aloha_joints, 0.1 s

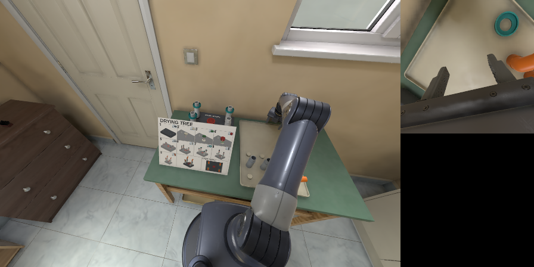R joints 17 63 47 -4 58 19, 690 -207 130, 18 -11 -98, -57 -82 -1, 72. Torso joints 508. Base. Head 10 51. Camera 17 166 769, 63 11 -77, 17 -99 0
[0.298, 1.106, 0.819, -0.068, 1.013, 0.340, 0.65, 0.508, 0.000, 0.000, 0.000, 0.169, 0.882]

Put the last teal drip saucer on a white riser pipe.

[0.367, 1.184, 0.730, -0.068, 1.054, 0.369, 0.65, 0.508, 0.000, 0.000, 0.000, 0.168, 0.882]
